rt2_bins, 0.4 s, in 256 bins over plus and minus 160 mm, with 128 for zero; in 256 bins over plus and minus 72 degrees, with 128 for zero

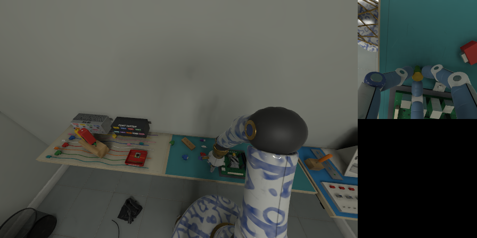R 383 132 32, 0 0 -100, 100 0 0, 16, tips 0 -16 147, 14 8 147, -14 8 147. Base. Head 25 45. Camera 14 186 754, 64 30 -71, 42 -91 0

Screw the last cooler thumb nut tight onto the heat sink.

0 128 128 131 128 128 129 255 128 135 125 120 124 123 136 124 124 128 128 128 128 128
